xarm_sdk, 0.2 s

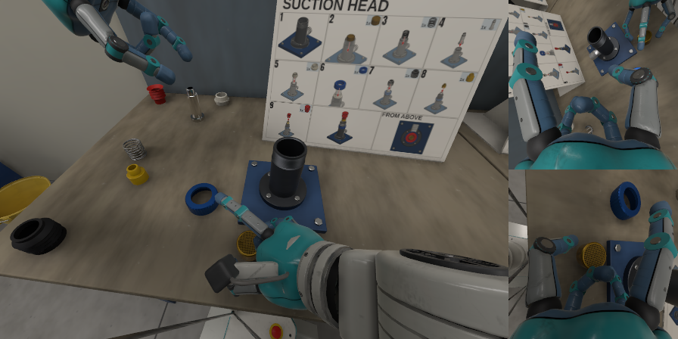R 247 52 20, 31 61 -73, 89 -46 0, 59, tips 0 -36 123, 87 0 115, 0 36 123, 17 0 79. L 363 184 224, 18 -69 -70, -96 -27 1, 60, tips 0 37 123, 88 0 115, 0 -37 123, 17 0 79. Base. Head 16 48. Camera 152 22 301, 64 18 -74, 27 -96 0
right.set_servo_cartesian([246.9, 51.8, 20.4, 180.0, -43.0, 62.6])
right.set_gripper_position(396)
right.move_thumb(0.0, -36.3, 122.9)
right.move_index(87.4, 0.0, 115.0)
right.move_middle(0.0, 35.9, 122.8)
right.move_ring(17.4, 0.0, 79.3)
left.set_servo_cartesian([363.1, 183.6, 223.9, 179.2, -45.4, -74.0])
left.set_gripper_position(404)
left.move_thumb(0.0, 36.7, 123.5)
left.move_index(87.7, 0.0, 114.8)
left.move_middle(0.0, -36.6, 123.4)
left.move_ring(17.2, 0.0, 78.9)
base.move(0.0, 0.0, 0.0)
head.move(15.9, 48.0)

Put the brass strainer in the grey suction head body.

right.set_servo_cartesian([247.1, 51.7, 19.2, 180.0, -43.1, 62.6])
right.set_gripper_position(398)
right.move_thumb(0.0, -36.8, 123.4)
right.move_index(87.4, 0.0, 115.3)
right.move_middle(0.0, 36.7, 123.3)
right.move_ring(17.3, 0.0, 79.9)
left.set_servo_cartesian([363.2, 183.5, 224.0, 179.2, -45.3, -74.1])
left.set_gripper_position(403)
left.move_thumb(0.0, 36.6, 123.5)
left.move_index(87.8, 0.0, 115.1)
left.move_middle(0.0, -37.0, 123.7)
left.move_ring(17.1, 0.0, 79.6)
